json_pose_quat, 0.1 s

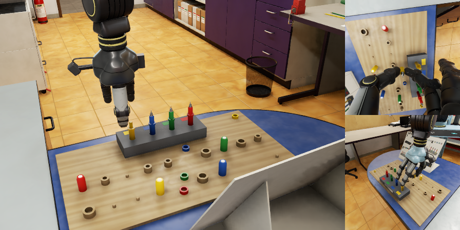R 728 -184 163, 4 -5 -100, 66 -75 6, 7, tips 0 -17 175, 30 99 175, 0 13 178, -30 94 176. Camera 254 378 566, 44 -75 -49, -87 -49 -3
{"arm": {"position": [0.728, -0.184, 0.163], "rotation": [0.029, 0.935, 0.353, 0.008], "gripper": 0.007, "thumb": [0.000, -0.017, 0.175], "index": [0.030, 0.099, 0.175], "middle": [0.000, 0.013, 0.178], "ring": [-0.030, 0.094, 0.176]}}

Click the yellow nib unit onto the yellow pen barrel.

{"arm": {"position": [0.747, -0.223, 0.163], "rotation": [0.029, 0.910, 0.413, 0.014], "gripper": 0.000, "thumb": [0.000, -0.003, 0.169], "middle": [0.000, -0.009, 0.167]}}
